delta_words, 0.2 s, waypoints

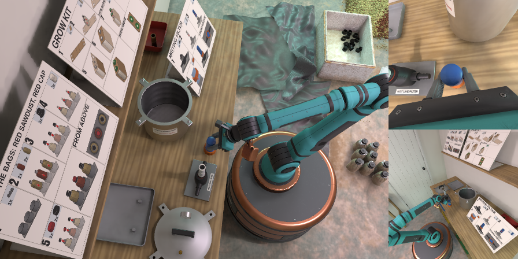R 104 1477 675, -63 77 5, 8 0 100, 41. Base. Camera 1546, 2 89 45, 100 -2 0

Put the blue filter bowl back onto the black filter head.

R up 6 tipaway 0 close 11 B500500500
